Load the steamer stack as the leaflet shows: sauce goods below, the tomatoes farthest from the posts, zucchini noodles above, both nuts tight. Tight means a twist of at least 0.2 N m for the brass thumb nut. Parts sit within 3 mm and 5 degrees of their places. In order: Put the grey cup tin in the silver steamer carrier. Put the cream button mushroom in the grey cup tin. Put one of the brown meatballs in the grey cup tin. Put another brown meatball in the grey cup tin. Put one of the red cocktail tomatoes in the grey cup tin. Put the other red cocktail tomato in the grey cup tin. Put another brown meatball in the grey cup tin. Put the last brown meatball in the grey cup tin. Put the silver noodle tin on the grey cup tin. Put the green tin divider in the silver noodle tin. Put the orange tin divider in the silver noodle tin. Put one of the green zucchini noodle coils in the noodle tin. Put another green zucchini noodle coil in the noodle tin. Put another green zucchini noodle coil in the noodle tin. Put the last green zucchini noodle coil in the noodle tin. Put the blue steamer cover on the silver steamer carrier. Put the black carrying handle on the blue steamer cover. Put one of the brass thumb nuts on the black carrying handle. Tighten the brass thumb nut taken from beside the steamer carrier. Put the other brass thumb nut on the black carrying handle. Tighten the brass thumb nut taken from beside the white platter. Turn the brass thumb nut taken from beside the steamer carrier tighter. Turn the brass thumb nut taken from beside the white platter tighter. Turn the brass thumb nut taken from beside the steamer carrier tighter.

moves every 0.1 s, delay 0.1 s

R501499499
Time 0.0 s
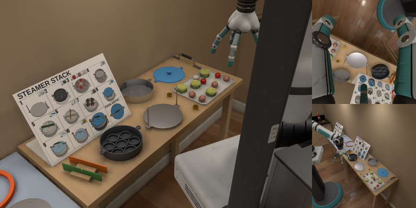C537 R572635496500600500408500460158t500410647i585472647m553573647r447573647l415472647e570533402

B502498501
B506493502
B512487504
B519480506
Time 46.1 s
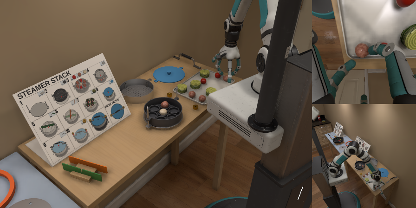C537 R589716604500600500510500599158t500381627i526492647m567593631r433593631l475492647e597572543

hold
hold
R500499499
hold
R500499499
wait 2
R497494497
R493487494
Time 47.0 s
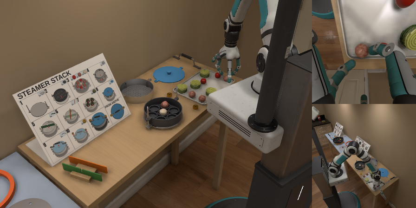C537 R588715603500600500510500599158t500381627i526492647m567593631r433593631l475492647e596571543

R487482489
R481479484
R474475479
R468473475
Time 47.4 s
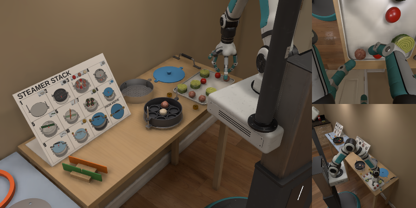C537 R580706597500600500510500599158t500381627i526492647m567593631r433593631l475492647e593565533

R465473472
R463475471
R462479470
R461483470
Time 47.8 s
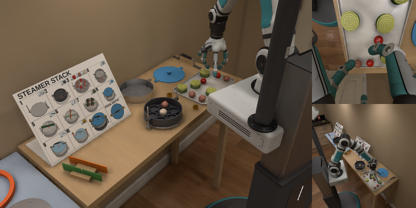C537 R564696585500600501510499599158t500381627i526492647m567593631r433593631l475492647e590558520

R460487469
R459490468
R459493468
R459495468
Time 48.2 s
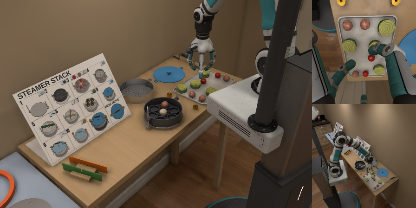C537 R545691571500600501510499599158t500381627i526492647m567593631r433593631l475492647e586556511

R458498468
R458499468
R459501468
R459503469
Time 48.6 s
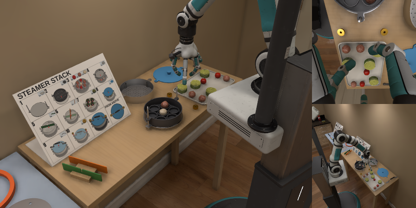C537 R527691556501600500510499599158t500381627i526492647m567593631r433593631l475492647e580556507

R462506471
R465509474
R472513479
R480517484
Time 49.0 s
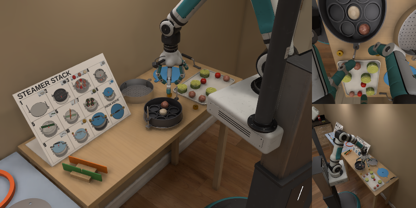C537 R511695545501600500510500599158t500381627i526492647m567593631r433593631l475492647e571559507

R489522490
R496525496
R500526499
R501525500
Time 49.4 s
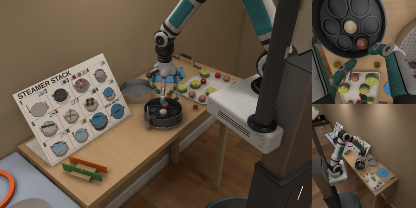C537 R508706542500600500510500599158t500381627i526492647m567593631r433593631l475492647e563564510

R502519500
R502513500
R502506499
hold
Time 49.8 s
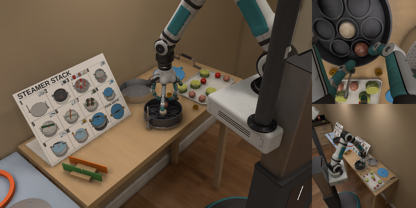C537 R508713542500600500510500599158t500381627i526492647m567593631r433593631l475492647e559567512

hold
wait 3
R502499501
hold
hold
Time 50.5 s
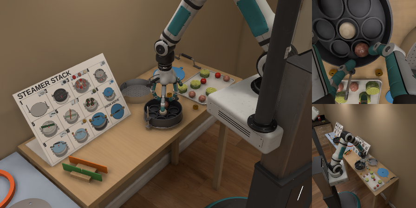C537 R508713542500600500510500599158t500381627i526492647m567593631r433593631l475492647e559567512

hold
R502504499
R502508498
R501510499
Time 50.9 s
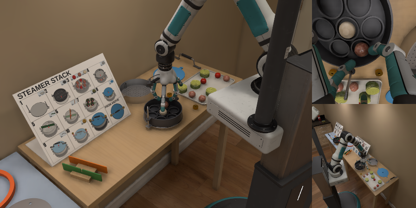C537 R508714542500600500510500599158t500381627i526492647m567593631r433593631l475492647e558568513

R501510499
R502508500
R502505500
R501502500
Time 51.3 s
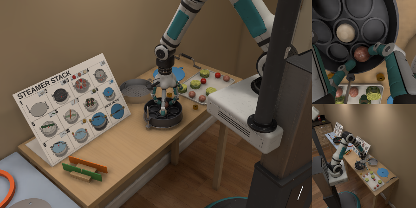C537 R508718542500600500510500599158t500381627i526492647m567593631r433593631l475492647e556570514

hold
hold
hold
Ri493502499l506502499
hold
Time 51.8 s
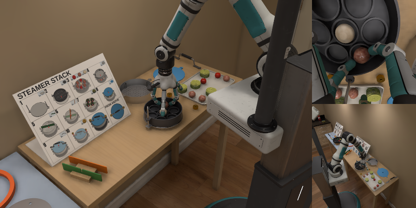C537 R508719542500600500510500599158t500381627i525492647m567593631r433593631l475492647e556570514

Ri494502500
Ri497501500
Ri496501500l504501500
Ri495502499l506501500
Ri493502498l507501500
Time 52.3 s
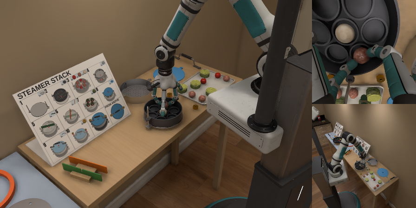C537 R508718542500600500510500599158t500381627i521493648m567593631r433593631l479494647e556570514

Ri493502496l508500498
Ri492501496l509500496
Ri493499496l507499496
hold
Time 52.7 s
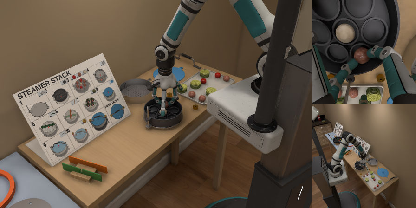C537 R508718542500600500510500599158t500381627i520495647m567593631r433593631l480494648e556570514

hold
R502500499
R502500498
hold
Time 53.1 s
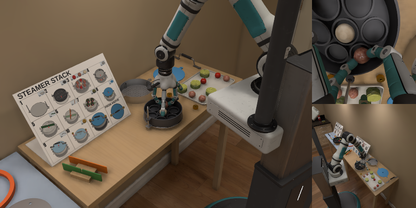C537 R508719542500600500510500599158t500381627i520494647m567593631r433593631l480493647e556570514

R501500498
R501500498
hold
hold
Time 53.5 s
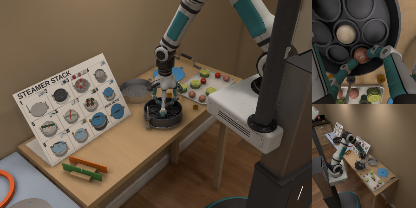C537 R508719541500600500510500599158t500381627i520494647m567593631r433593631l480493647e556570514

Ri505498500l495498500
hold
Ri506498499l494498499
Ri504499500l495499500
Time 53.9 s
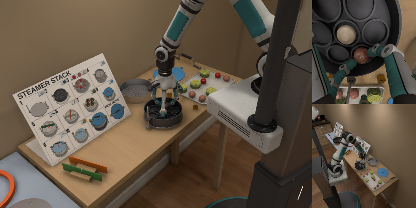C537 R508719541500600500510500599158t500381627i524493646m567593631r433593631l476491647e556570514

Ri501499500l498500500
Rl500501500
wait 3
R501491499
R502483499
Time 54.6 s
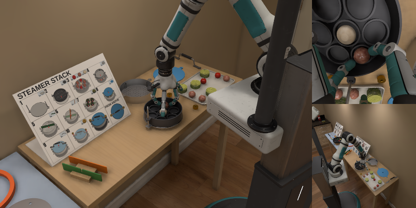C537 R508719541500600500510500599158t500381627i526492646m567593631r433593631l474492647e556569513

R502475500
R501468500
R501463500
R503463501
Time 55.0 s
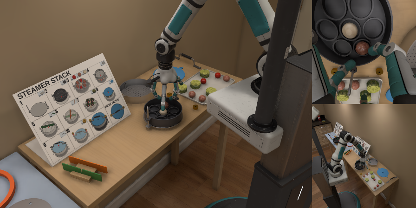C537 R508707541500600500510500599158t500381627i526492646m567593631r433593631l475492647e565563509

R508468505
R514474510
R522479516
R530482522
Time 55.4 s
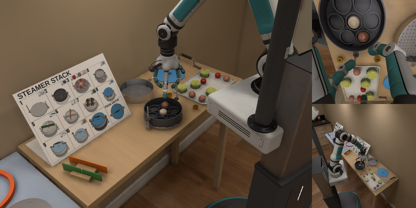C537 R512694544499600500510500599158t500381627i526492646m567593631r433593631l475492647e574558506

R537486527
R541491529
R542495531
R542498531
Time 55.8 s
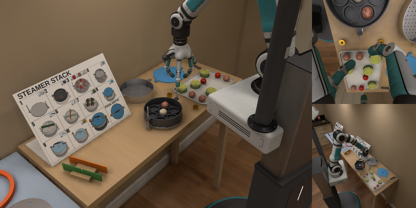C537 R528689557499600499510501599158t500381627i526492646m567593631r433593631l475492647e583555507

R543500531
R543502532
R543504532
R542506532
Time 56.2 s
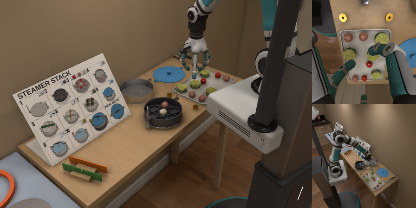C537 R546689571499600499510501599158t500381627i526492646m567593631r433593631l475492647e588556511

R542509532
R541513531
R540517530
R539521529
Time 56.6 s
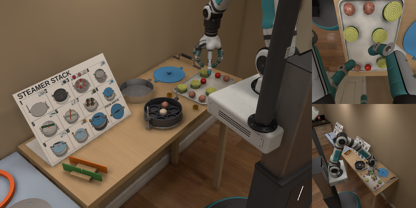C537 R564694585499600499510501599158t500381627i526492646m567593631r433593631l475492647e591559521

R537525527
R535527526
R531527523
R527525519
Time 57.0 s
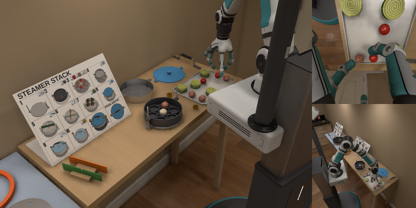C537 R580705597499600499510501599158t500381627i526492646m567593631r433593631l475492647e594565534

R521521515
R516517511
R511514507
R506510504
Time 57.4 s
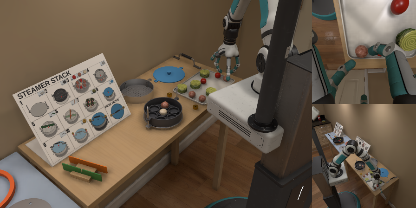C537 R588714603499600499510501599158t500381627i526492646m567593631r433593631l475492647e596571542

R503505501
hold
hold
hold
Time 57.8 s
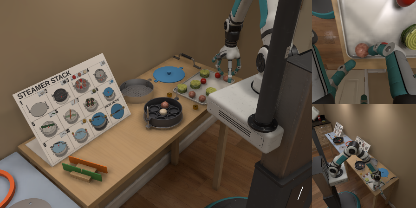C537 R589716604500600500510500599158t500381627i526492646m567593631r433593631l475492647e597572543

hold
hold
R499499499
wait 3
R500505499
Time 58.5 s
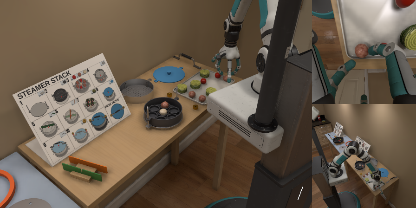C537 R589716604500600500510500599158t500381627i526492646m567593631r433593631l475492647e596572543

R500510499
R500511499
R501510499
R501508499
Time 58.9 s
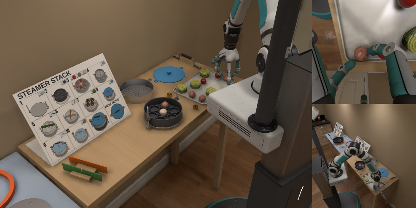C537 R589720604500600500510500599158t500381627i526492646m567593631r433593631l475492647e596574546

R501505499
hold
R500500499
hold
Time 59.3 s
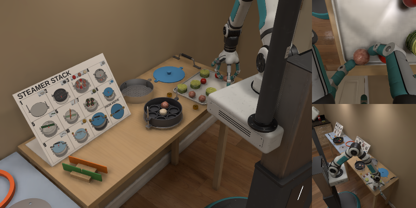C537 R589723604500600500510500599158t500381627i526492646m567593631r433593631l475492647e596575547

hold
Ri494502500l506502500
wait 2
Ri495502500l505501499
Ri493502499l507502498
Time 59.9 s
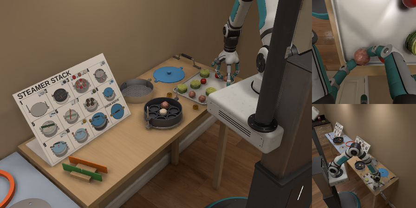C537 R589722604500600500510500599158t500381627i522493647m567593631r433593631l478493647e596575547

Ri493501499l509502497
Ri491501498l510502497
Ri490501496l511501496
Ri488501495l512501495
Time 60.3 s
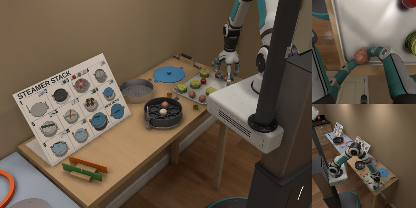C537 R589722604500600500510500599158t500381627i521494649m567593631r433593631l479494648e596575547

hold
hold
R498493496
R494484492500501500500
R487477485500505500500
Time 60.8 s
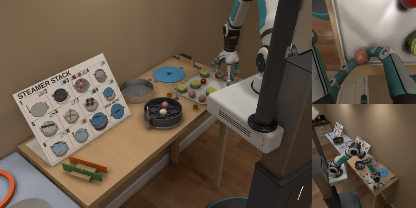C537 R588720603500600500510500599158t500381627i521494648m567593631r433593631l479494648e595573544

R481472479500509500500
R475469474500511500500
R472468470500513500500
R471469468500515500500
